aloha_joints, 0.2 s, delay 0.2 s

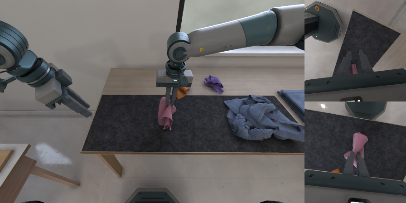R joints 107 27 -107 117 -80 75 -93, 507 -78 199, 0 0 -100, 0 100 0, 10. L joints 101 65 -82 142 102 -83 18, 408 238 277, 13 -23 -96, 87 50 0, 28. Torso joints 716. Base. Head 0 49. Camera 133 2 638, 66 0 -75, 0 -100 0
[1.761, 1.140, -1.426, 2.486, 1.787, -1.446, 0.319, 0.22, 1.872, 0.467, -1.869, 2.045, -1.405, 1.307, -1.622, 0.08, 0.716, 0.000, 0.000, 0.000, 0.000, 0.851]

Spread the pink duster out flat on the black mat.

[1.760, 1.140, -1.427, 2.486, 1.785, -1.446, 0.319, 0.22, 1.977, 0.621, -1.824, 2.121, -1.294, 1.395, -1.705, 0.04, 0.717, 0.000, 0.000, 0.000, -0.001, 0.851]
